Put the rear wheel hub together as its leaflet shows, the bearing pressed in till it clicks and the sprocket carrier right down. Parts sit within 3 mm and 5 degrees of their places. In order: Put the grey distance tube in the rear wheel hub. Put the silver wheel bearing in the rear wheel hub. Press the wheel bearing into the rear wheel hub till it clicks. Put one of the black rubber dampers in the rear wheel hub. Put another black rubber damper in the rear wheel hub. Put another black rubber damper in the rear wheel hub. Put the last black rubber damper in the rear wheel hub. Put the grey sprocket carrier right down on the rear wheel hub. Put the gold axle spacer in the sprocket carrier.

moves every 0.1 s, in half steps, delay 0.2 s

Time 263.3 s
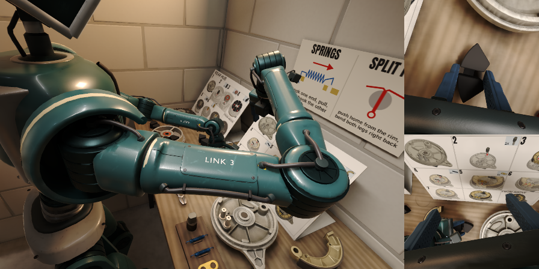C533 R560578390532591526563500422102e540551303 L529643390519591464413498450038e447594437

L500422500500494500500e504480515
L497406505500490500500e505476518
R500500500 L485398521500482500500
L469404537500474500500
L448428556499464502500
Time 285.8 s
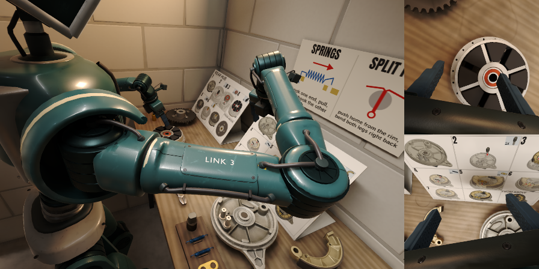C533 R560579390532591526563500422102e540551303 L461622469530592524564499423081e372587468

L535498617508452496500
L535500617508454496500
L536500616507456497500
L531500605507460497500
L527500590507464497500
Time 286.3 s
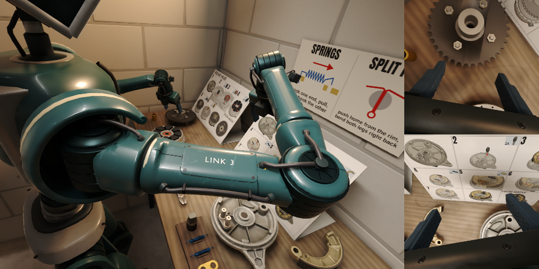C533 R560578390532591526563500422102e540551303 L470621500520590539590499457078e387590469

L517508563506474499500
L509512536504486498500e525492503
L504510515503494500500e505492503
hold
hold
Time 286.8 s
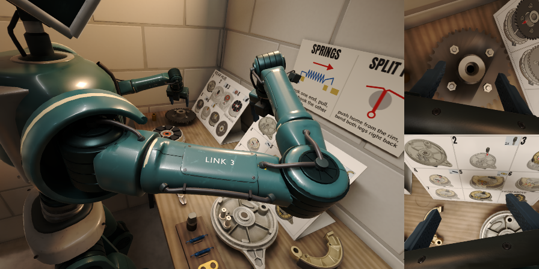C533 R560579390532591526563500422102e540551303 L476623519509588546599499483078e401588470

hold
L503522502500502500496
L507544505500502500494
L505558503
L505554503
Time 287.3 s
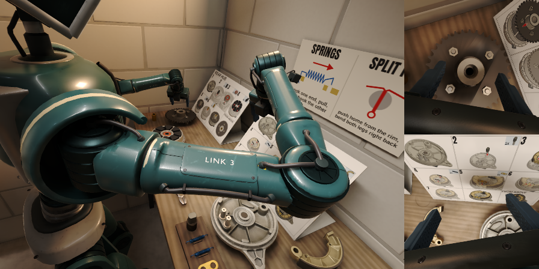C533 R560578390532591526563500422102e540551303 L476625520509588547599499484077e402588470

L502546501e501508496
L502536501e496496502
L500520500
hold
hold
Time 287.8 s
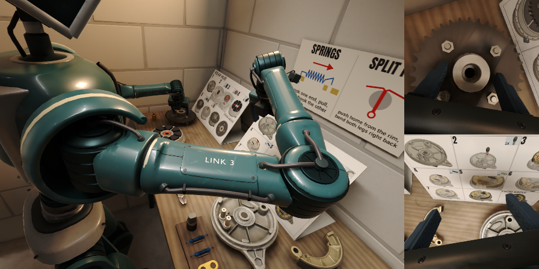C533 R560579390532591526563500422102e540551303 L477638521509588547599499483072e402591468

L500500500500500500460
L500500500500500500460
L500500500500500500460
L500500500500500500460
L502500501500500500490
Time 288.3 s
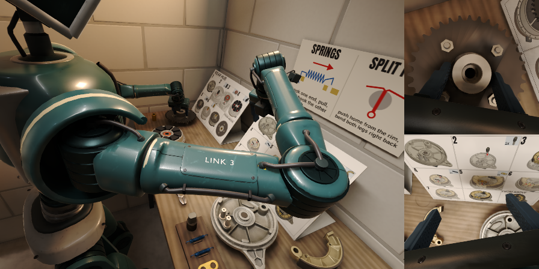C533 R560579390532591526563500422102e540551303 L477638521509588547599499483059e402590468

L502500501500500500490
L502500501500500500490
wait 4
L502488501
L500476500
L501456498
L503434500501502498500
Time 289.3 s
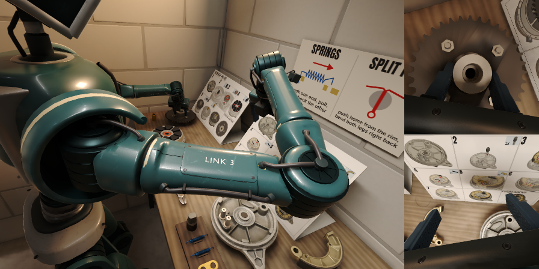C533 R560579390532591526563500422102e540551303 L477638521509588547599499483053e402590469

L502416497
L498404486502504497500
L494404464502506497500
L489414439504510498500
L486444412503514500500
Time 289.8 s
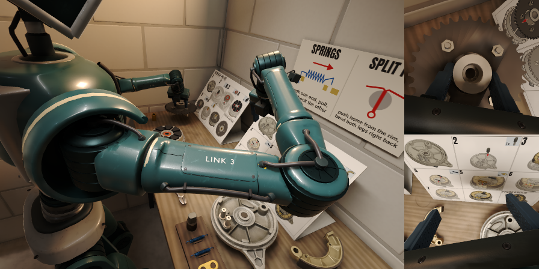C533 R560579390532591525563500422102e540551303 L476622519510588546598498481053e401586471

L484468398503516500500
L481486391500516500500
L480490390500514500500
L480490390501514498500e477496501
L482490390501516498500e482490505
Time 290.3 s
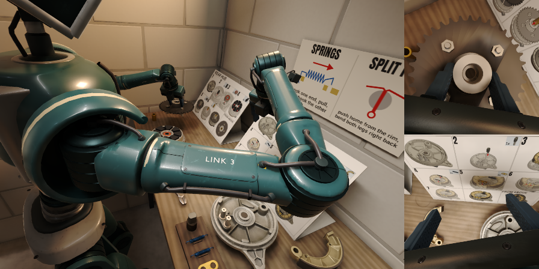C533 R560579390532591525563500422102e540551303 L472614496516588544595498469053e393585472

L484490391501516498500e493484507
L485492394500514500500e501482508
L485492404503514500500e509482509
L486492416503512500500e514486508
L488496430500510500500e514486508
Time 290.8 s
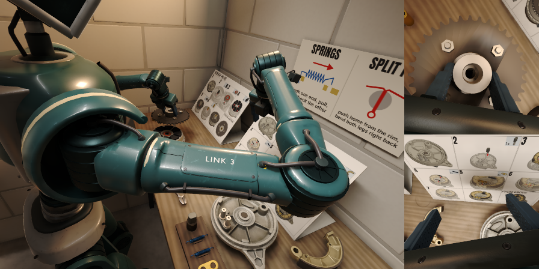C533 R560579390532591526563500422102e540551303 L468613468522588542590498457053e389583473

L492498445500508500500e514486508
L496506468e508488506
L498510486e502492504
L497506498e498492503
hold
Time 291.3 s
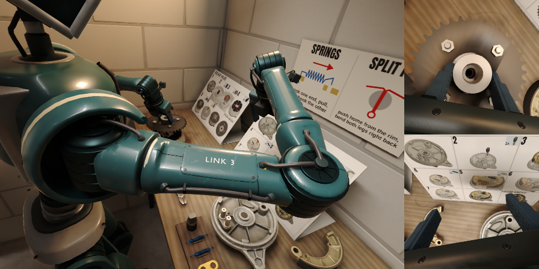C533 R560579390532591526563500422102e540551303 L466615455525588540587498450053e392580474

hold
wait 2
L500490497
L501488496
hold
L500490497502500497500
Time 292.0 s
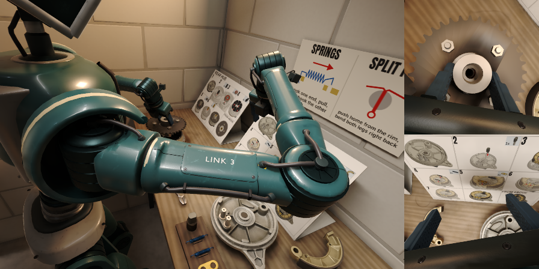C533 R560579390532591526563500422102e540551303 L466617455525588540587499450053e392579474

hold
hold
L498502496
L499514494
L498516496
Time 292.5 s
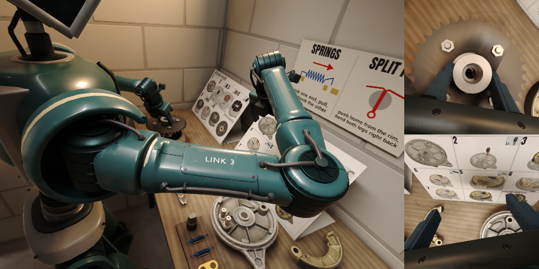C533 R560579390532591526563500422102e540551303 L466617455525588541587498450053e392579474

L500508497
L498504499
L498504496
L498504496
L498506496502500501500
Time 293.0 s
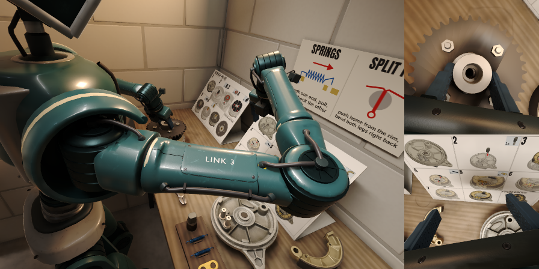C533 R560579390532591526563500422102e540551303 L466622455526588541587498450053e391581474

L500506497
L500504497
L500504497
L498504496
L498506499
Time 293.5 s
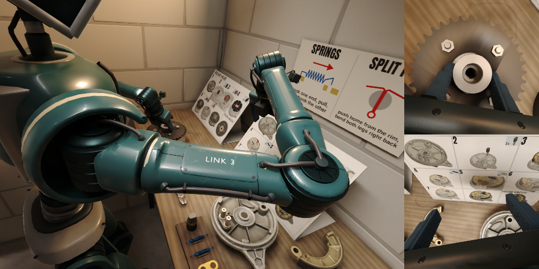C533 R560579390532591526563500422102e540551303 L466626455525588541587498451053e391583473

L498510499
L498512499
hold
hold
L497508498
L498512499497500500514
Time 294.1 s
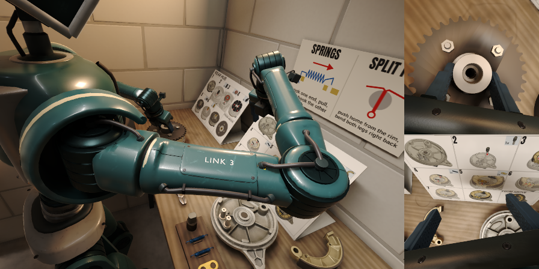C533 R560579390532591526563500422102e540551303 L466626455525587542587499450053e391583473

L498512499497500500512
hold
L498510499
hold
hold
hold
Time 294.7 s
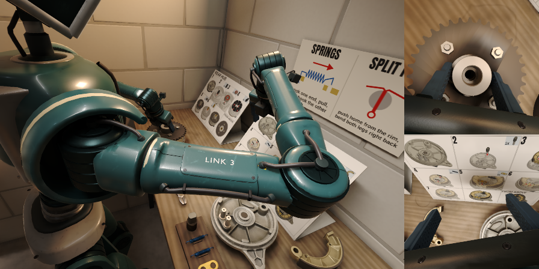C533 R560579390532591526563500422102e540551303 L466626455525587542587498451060e391583473

hold
L492488497
L490466500
L486442520496498502503
L478436541495496504493
L465454571495494504500
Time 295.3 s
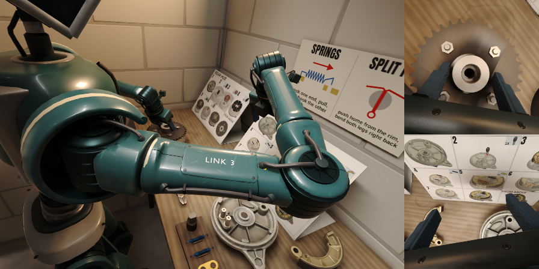C533 R560579390532591526563500422102e540551303 L466623455525588541587498450065e391582473

L453482594495492504489
L449502606493492503500
L450508609493494503500
L449514606493494503500
L449520606493494503500
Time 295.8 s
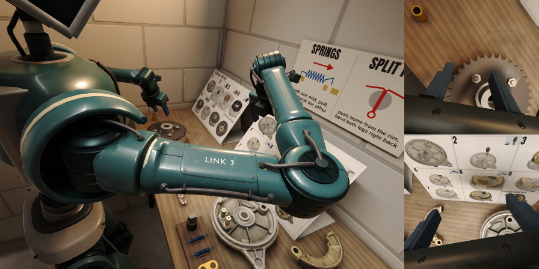C533 R560578390532591526563500422102e540551303 L457614474521590538589498455056e375571475

L451528605495494504500
L452534603495494504503
L456534594496494502500
L463530579497494500500
L477530550497496500495e502496501
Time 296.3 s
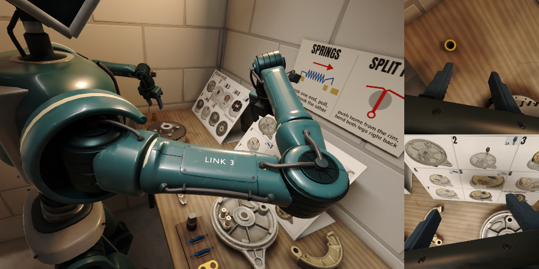C533 R560578390532591526563500422102e540551303 L444620502516593533592498460056e361564472

L490532525
L497520508
hold
L501500498
hold
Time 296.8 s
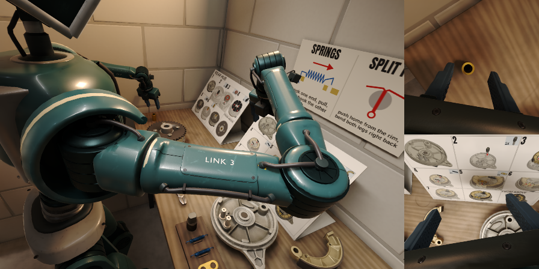C533 R560579390532591526563500422102e540551303 L438627514515594532593498463054e361564472

hold
hold
hold
L500516503500500500497
L500534507500500500504
L500546507
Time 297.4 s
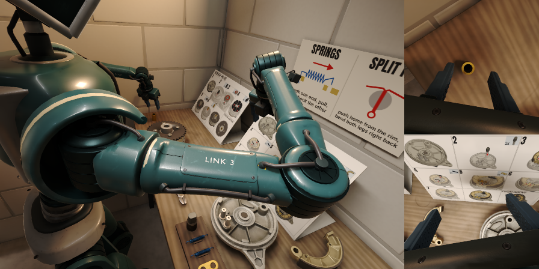C533 R560579390532591526563500422102e540551303 L439627514515594532593498463054e361564472

L498548506
L498540503
L499532502
L500516500
L500506500
